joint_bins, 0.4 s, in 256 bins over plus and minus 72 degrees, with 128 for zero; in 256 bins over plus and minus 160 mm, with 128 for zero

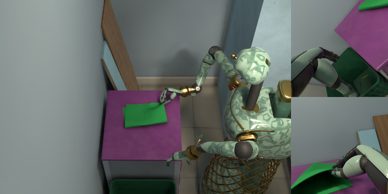R joints 104 69 34 126 -51 55 10, 447 -182 803, 63 68 -38, 77 -47 42, 0, tips 12 32 105, 17 40 105, 4 40 106. L joints 166 30 11 135 77 28 -92, 374 190 827, 0 0 -100, -100 0 0, 81, tips 13 10 103, 18 -89 104, 3 -90 105. Torso joints 512. Camera 472 1036 2456, 3 -60 -80, -100 -2 -2

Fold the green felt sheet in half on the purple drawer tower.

131 126 126 131 134 130 99 0 128 128 128 128 128 128 128 128 128 128 128 128 128 129 128 128 255 128 128 128 128 128 128 128 128 128 128
